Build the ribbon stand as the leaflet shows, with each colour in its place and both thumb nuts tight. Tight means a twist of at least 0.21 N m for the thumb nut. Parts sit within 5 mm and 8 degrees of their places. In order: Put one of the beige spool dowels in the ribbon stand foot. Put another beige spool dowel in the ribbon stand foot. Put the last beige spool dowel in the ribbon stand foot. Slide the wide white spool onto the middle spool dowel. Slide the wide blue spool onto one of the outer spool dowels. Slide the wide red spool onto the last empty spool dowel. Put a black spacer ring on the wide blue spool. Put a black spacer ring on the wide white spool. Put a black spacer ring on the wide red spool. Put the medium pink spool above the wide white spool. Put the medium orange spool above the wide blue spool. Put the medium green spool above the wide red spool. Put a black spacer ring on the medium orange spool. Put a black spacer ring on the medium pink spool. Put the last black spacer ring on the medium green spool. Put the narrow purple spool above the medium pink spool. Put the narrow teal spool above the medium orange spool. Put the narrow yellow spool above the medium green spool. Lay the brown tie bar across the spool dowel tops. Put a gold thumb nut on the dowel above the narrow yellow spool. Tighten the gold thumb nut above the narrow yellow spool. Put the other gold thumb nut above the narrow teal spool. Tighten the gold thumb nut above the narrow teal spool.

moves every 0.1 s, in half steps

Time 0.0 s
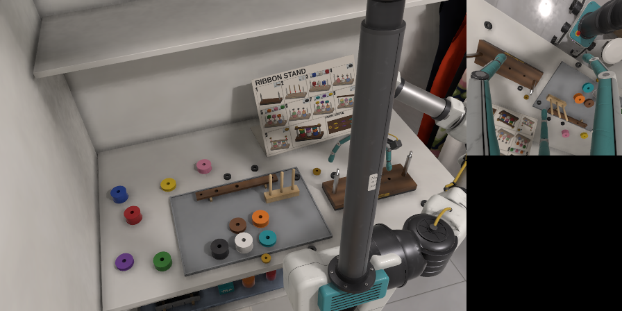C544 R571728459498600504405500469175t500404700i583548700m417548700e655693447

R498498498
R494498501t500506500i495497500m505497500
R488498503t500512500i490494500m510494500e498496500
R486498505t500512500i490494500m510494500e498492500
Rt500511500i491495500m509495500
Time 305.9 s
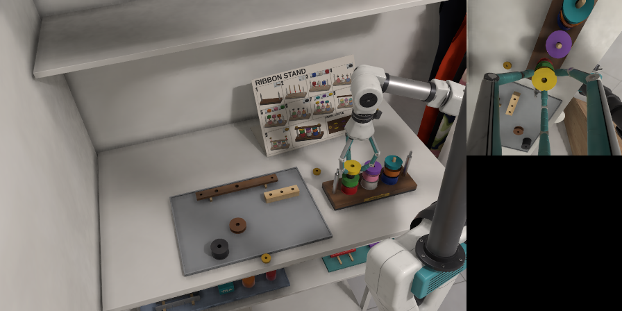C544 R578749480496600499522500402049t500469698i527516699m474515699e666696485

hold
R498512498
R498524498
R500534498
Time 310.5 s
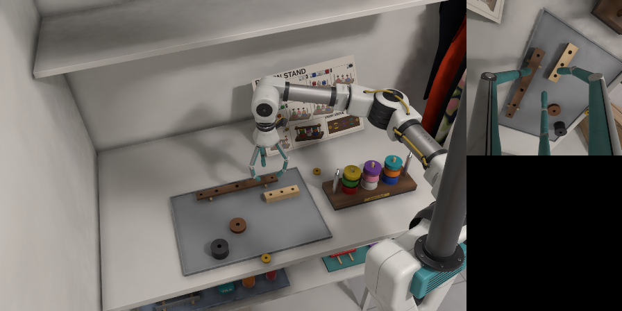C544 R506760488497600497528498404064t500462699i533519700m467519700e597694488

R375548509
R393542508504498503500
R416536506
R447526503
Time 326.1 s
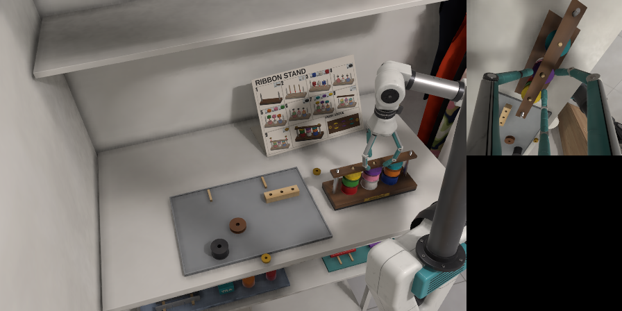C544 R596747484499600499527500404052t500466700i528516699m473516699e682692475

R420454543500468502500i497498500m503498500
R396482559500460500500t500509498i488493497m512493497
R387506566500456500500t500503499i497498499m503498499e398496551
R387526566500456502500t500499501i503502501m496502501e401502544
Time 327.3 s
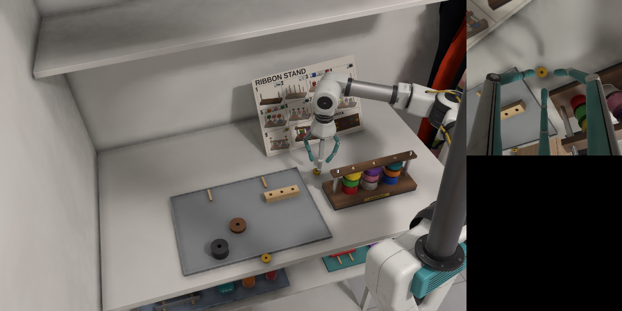C544 R561771506498600496580499440048t500470700i526515699m474515699e646700491

R498534500
R500516498
hold
R501502496
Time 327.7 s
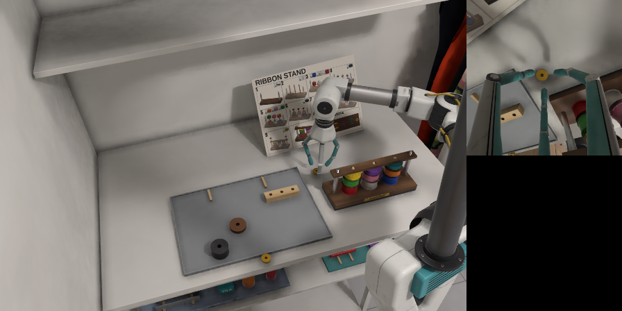C544 R561775506498600496581500441048t500470700i526515699m474515699e646702491

R498500498
hold
R498498498
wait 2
R494516499
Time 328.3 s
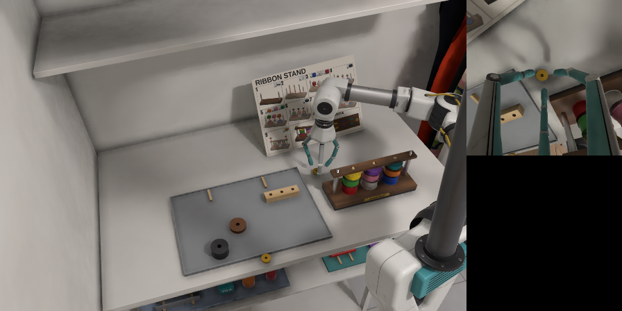C544 R561775506498600496580500441048t500470700i526515699m474515699e646702491

R489532502
R489536502
R492524501
R498510498
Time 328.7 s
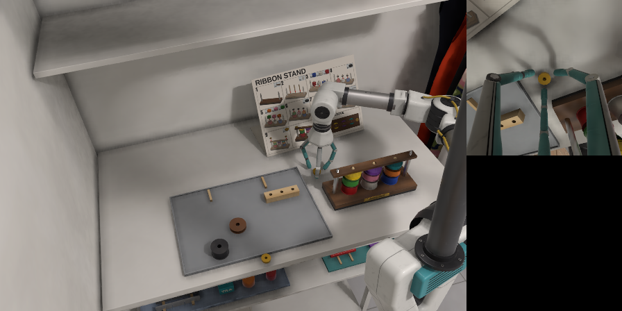C544 R559780507498600496580500441048t500470700i526515699m474515699e645704491

hold
hold
hold
R500500498t500504500i498499500m502499500
R501502496t500506500i496498500m504498500
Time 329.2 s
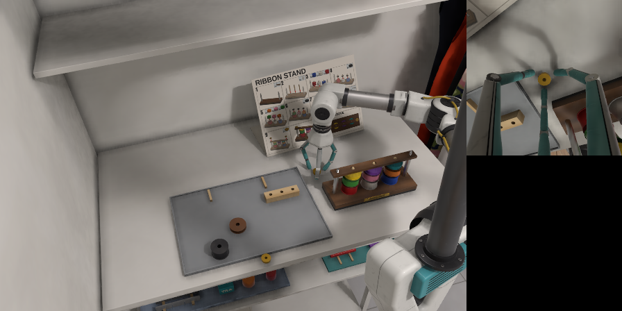C544 R559781507498600496580500441046t500471700i526515699m474515699e645705491

Rt500506500i496498500m504498500
Rt500506500i496498500m504498500
R498498498t500506500i496498500m504498500
Rt500506499i496498500m504498500
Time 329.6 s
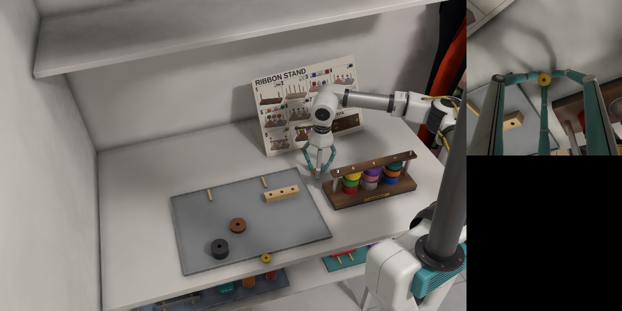C544 R559781507498600496580500441033t500480700i520512699m479512699e645705491

Rt500506499i496498500m504498500
Rt500506500i496497500m504498500
R500492498t500501500i499499500m501499500
R500482498500498500500t500505498i492495497m508495497
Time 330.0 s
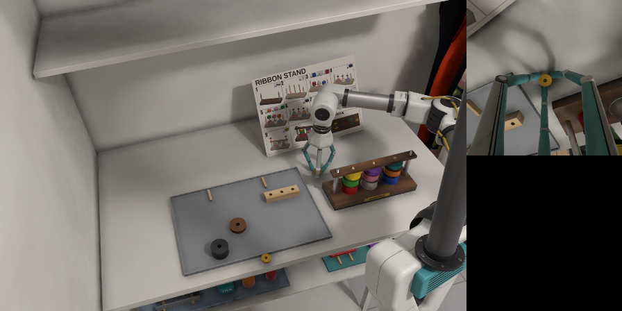C544 R559781507498600496580500441027t500483700i518511700m482511700e645705491

R500460498500492500500t500511495i485491494m515491494
R499440496500486500500t500515494i481489492m519489492
R499430492500474500500i482489493m518489493
R502430488500464500500e504466501
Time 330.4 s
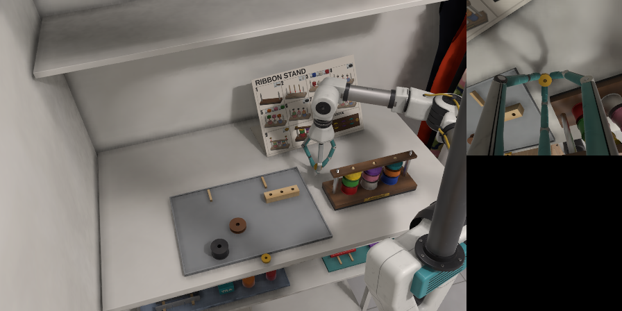C544 R560775507498600496583500445024t500484698i516511699m484511699e645702491

R504432487500456498500
R507434483500452498500
R508436479500452498500
R511436473500452500500
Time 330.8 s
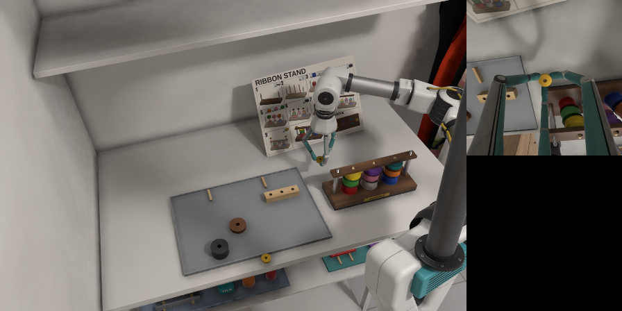C544 R562763505499600496595500470024t500485698i516511699m484511699e646696491

R514440468500452500500
R514442466500452500500
R517448460500452500500i483488494m517487494
R520450457500454500500
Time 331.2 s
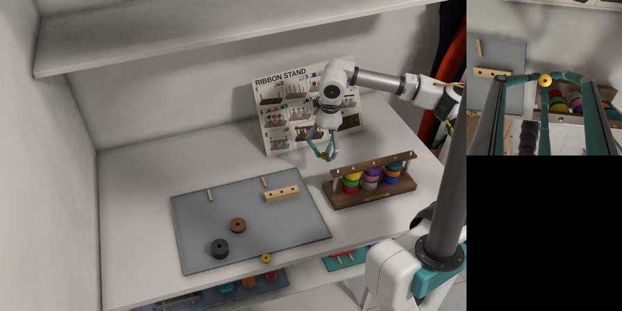C544 R566754501500600496600500497024t500484698i516511699m484510699e649693490

R522454453500454500500
R523458451500454498500
R523462449498452498500
R523464447498452498500
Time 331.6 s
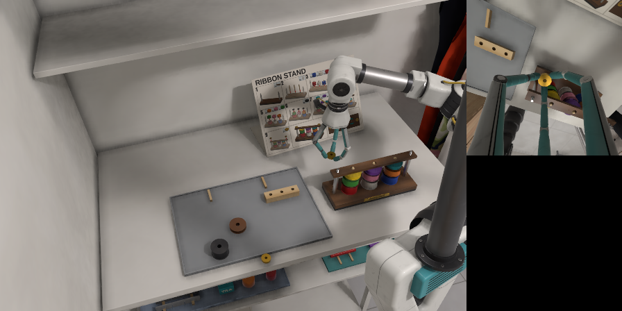C544 R570748496501600497598500520024t500484698i516510699m483510699e652691489

R525466448498452500500
R526468446500452500500
R526472444500452500500t500514496i484487493m517488493
R526476442500454500500
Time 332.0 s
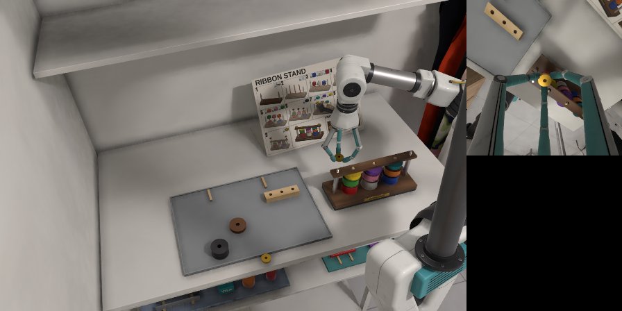C544 R575742488502600497587500549024t500484699i516510699m483510699e656689488

R524486441498462500500e526496490
R523498447498472500500
R517506462
R508510479500492498500
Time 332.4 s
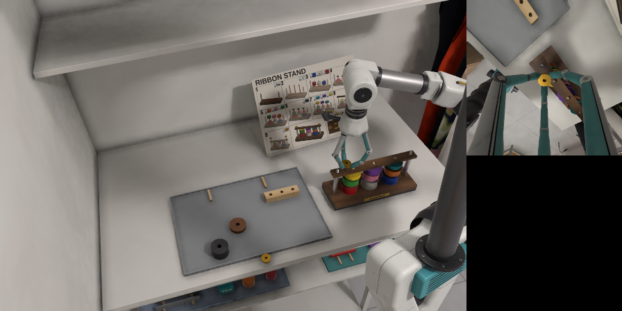C544 R580741480503600497576500565024t500484699i516509699m484510699e660689487

R504508490
R499506496
hold
R498500498
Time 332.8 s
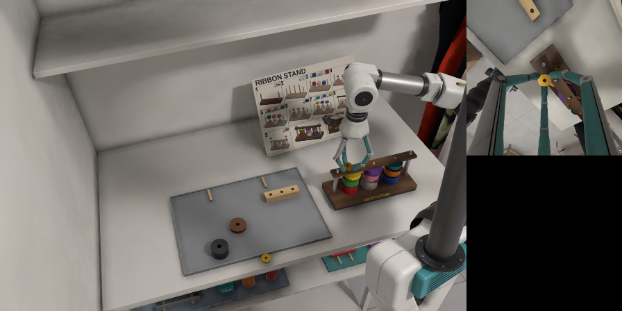C544 R580743480503600498575499566024t500484699i516509699m484510699e660689487

hold
hold
R487498502
R475498506
R466500508m516487493
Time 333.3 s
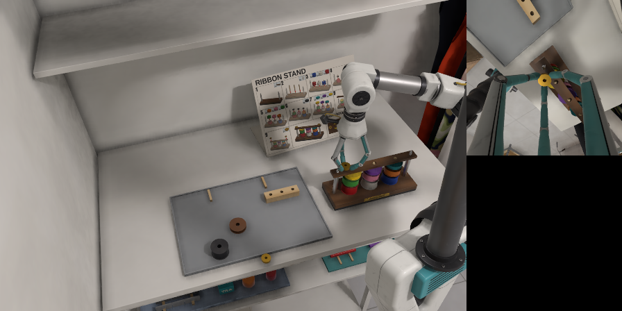C544 R578743481503600497576499566024t500484699i516509699m484510699e658689487

R466502508
R475502506
R481504503
R490506500
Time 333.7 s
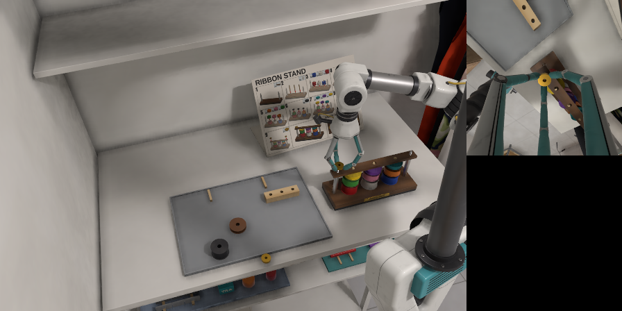C544 R574744482504600497575499566024t500483699i516509699m483509699e654690489

R496508497
R498508498
R501506496
R498506498
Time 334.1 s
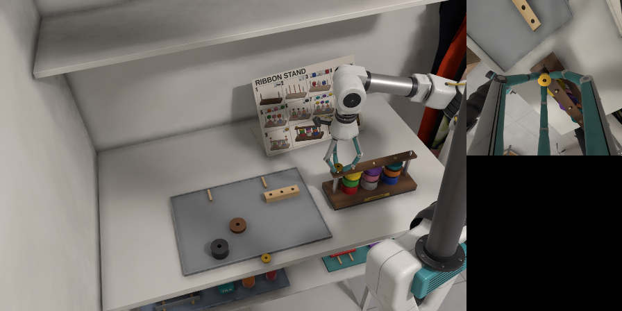C544 R573746482503600498576499566024t500483699i516509699m483509699e654690489

R499504496
Ri485488494
hold
R500498498
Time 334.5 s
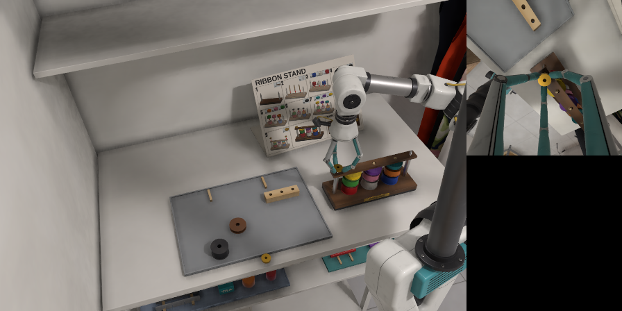C544 R573746482503600498576499566024t500483699i517509699m483509699e654691489

hold
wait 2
R499500496t500514495m515488494
R499506496
R499510496500522500500
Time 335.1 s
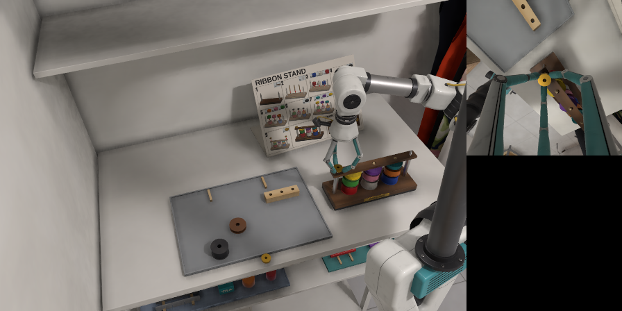C544 R574747482503600498576499566024t500483699i517509699m483509699e654691489

R498508498500560502500i486489494m515489494
R498504498500594502500
R498502498500616500500
R498500500500624500500t500513496i484490494m514492495
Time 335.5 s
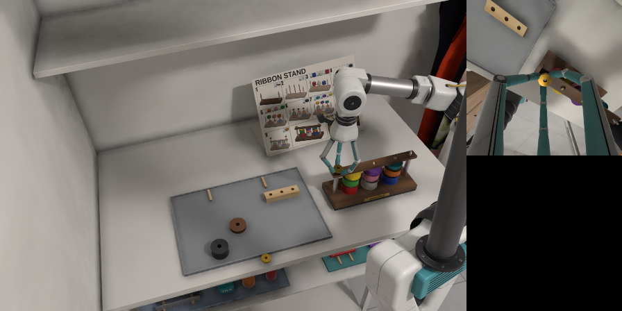C544 R573748479501600496596500529023t500484698i518508699m484507698e654691489

R498500498500626500500
R500500498500626500500
R500500498500626500500
R500500498500626500500
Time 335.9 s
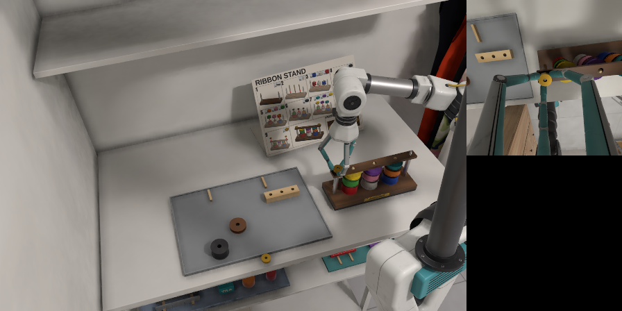C544 R570748477498600496591500460023t500484698i518508699m484507698e654691489

R500498498500626500500
R501498496500626500500
R501500496500626500500i483491494m514493495
R501500496500626500500
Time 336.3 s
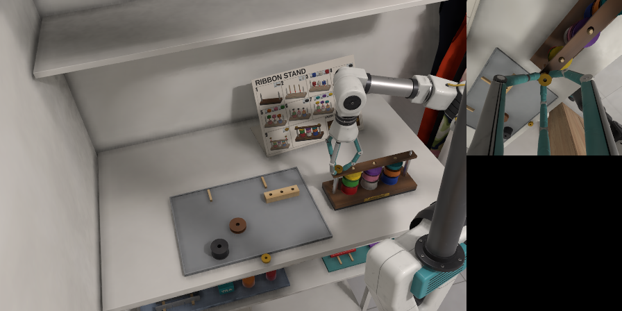C544 R567748477496600498550500414023t500484698i518508699m484507698e655691489

R501498496500626500500
R499498494500626500500
R499498494500626500500t500513496i482492494m514494495
R499500494500626500500
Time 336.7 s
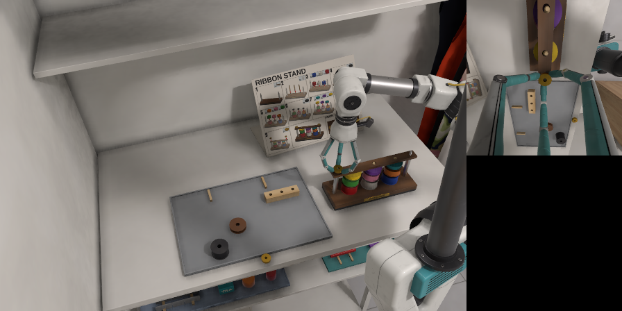C544 R563748480496600501472500404023t500484699i518508699m484507698e655690489

R499498494498626500500
R499498494498624500500
R497498493500600500500
R497498493500562500500
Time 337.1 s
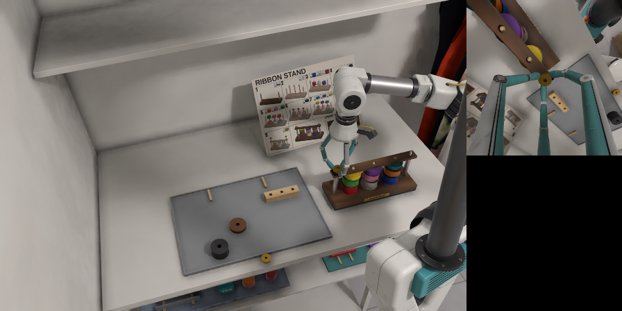C544 R563748483498600503418500443023t500484698i518508699m484507698e655690489

hold
hold
hold
hold
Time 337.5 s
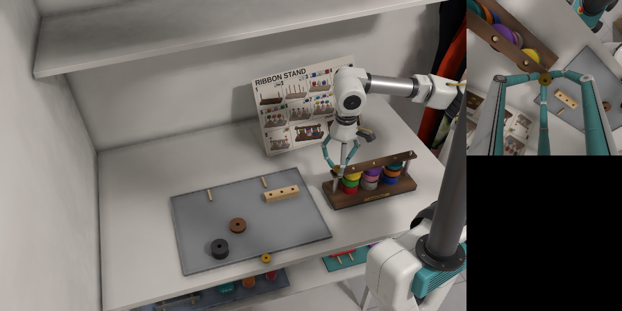C544 R563748484498600504411500454023t500484699i518508699m484507698e655690489

R499498496500500500500
Ri482493494m514495495
hold
hold
R498498498500500500500
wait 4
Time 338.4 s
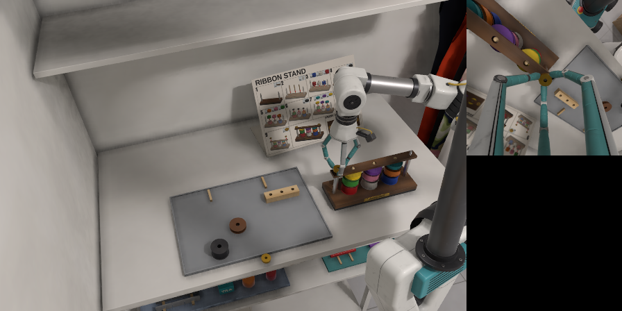C544 R563748484498600503411500454023t500484698i518509699m484508698e655690488

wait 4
R497498495500486500500t500506498i491496497m508497498
R495498493500474500500t500501500i500500501m500500501
R495498491500474500500t500499500i501500500m499501500
R495498491500476500500t500499500i501501500m499502500
